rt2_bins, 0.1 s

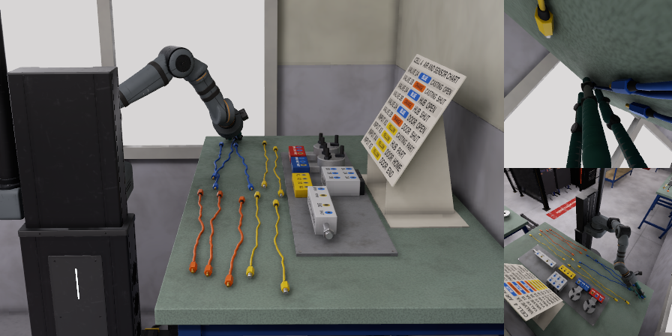R 713 -371 883, 87 -12 -48, -48 7 -88, 28. Base. Camera -1540 -414 1444, 96 -1 -29, -1 -100 -1

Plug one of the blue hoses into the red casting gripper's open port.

0 127 129 128 127 127 126 255 128 128 128
